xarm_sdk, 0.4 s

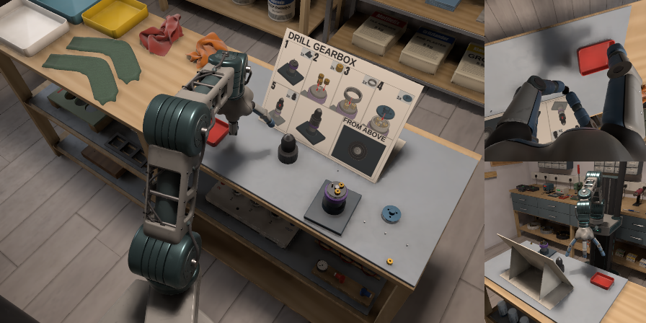R 638 266 148, 17 16 -97, 84 50 23, 11, tips 0 -15 156, 101 0 154, 0 15 156, -101 0 154. Camera 13 -276 1063, 46 39 -80, 59 -81 -6
arm.set_servo_cartesian([638.2, 266.3, 148.2, 166.7, -2.8, 121.4])
arm.set_gripper_position(56)
arm.move_thumb(0.0, -14.7, 156.2)
arm.move_index(101.2, 0.0, 154.1)
arm.move_middle(0.0, 14.9, 155.7)
arm.move_ring(-101.0, 0.0, 153.7)

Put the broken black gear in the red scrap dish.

arm.set_servo_cartesian([647.8, 354.2, 96.5, 162.3, -1.3, 129.0])
arm.set_gripper_position(0)
arm.move_thumb(0.0, -11.7, 154.9)
arm.move_index(101.1, 0.0, 154.2)
arm.move_middle(0.0, 9.9, 153.4)
arm.move_ring(-101.4, 0.0, 153.5)
